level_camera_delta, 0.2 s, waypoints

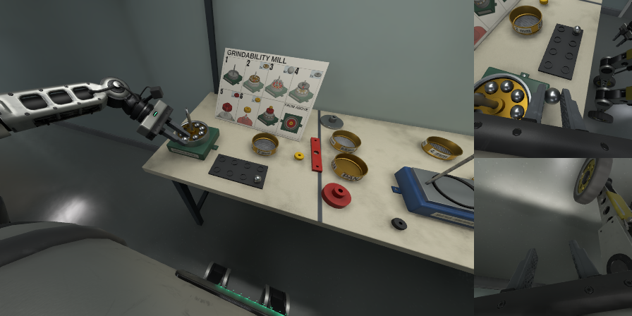R 328 785 -134, -4 98 21, -98 0 -19, 50. L -174 352 387, 70 71 -5, -20 12 -97, 24. Base. Camera 1273, 0 76 65, 100 0 0

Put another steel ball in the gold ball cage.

R500500500 L459493517503505498493 B500500500
